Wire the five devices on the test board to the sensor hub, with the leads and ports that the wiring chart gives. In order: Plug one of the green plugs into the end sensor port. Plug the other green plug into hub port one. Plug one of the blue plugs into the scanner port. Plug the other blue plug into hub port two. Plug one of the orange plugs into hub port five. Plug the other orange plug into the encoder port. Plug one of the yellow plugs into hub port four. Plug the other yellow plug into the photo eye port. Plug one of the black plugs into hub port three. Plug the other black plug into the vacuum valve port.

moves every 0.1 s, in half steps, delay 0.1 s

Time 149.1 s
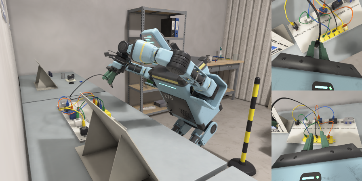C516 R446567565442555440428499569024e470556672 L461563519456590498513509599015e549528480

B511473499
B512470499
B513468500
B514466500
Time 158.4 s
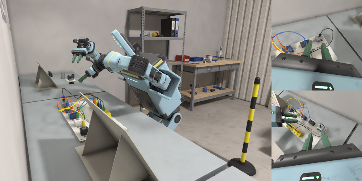C516 R384545614488569429401498514030e413551711 L408565560421560510514502599030e510537499

R488470515509472499500 L540468391499520491500
R492472512507476498500 L540476389496520492500
R493478508505482498500 L540478389496520492500
R494484506504486499500 L540476391498518493500e551524475
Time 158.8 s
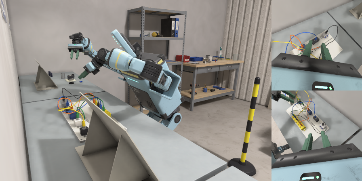C516 R382538617504573432400500494030e411547704 L417558536427566520528502596030e525544489

R496492505 L540472391498518493500e542516483
L540470391496520492500
L540468391496520492500
L538468395498518493500
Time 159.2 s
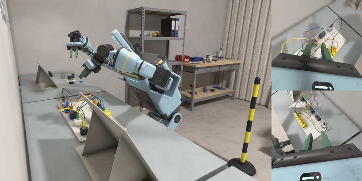C516 R381537618507574433401500489030e411546702 L426552511435570529542502591030e532548486

L535470404498516493500
L529474417496514492500
L522478436498512495500
L516484453497508497500
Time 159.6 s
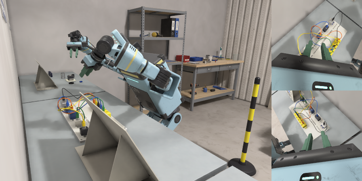C516 R381537618507574434401500489030e411546702 L434545491442573536553500585030e529546488

L509492474
hold
L498500499
L497500501500500500500
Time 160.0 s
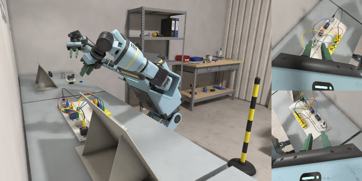C516 R381537618507574434401500489030e411546702 L435544486444574537555500583030e527545488

hold
hold
hold
hold
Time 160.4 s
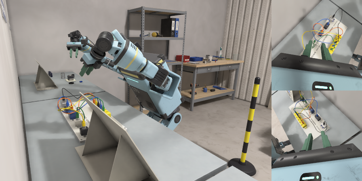C516 R381537618507574434401500489030e411546702 L435544486444574537555500583030e527545488

hold
hold
hold
hold
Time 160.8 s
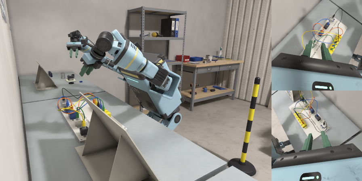C516 R381537618507574434401500489030e411546702 L435544486444574537555500583030e527545488

done
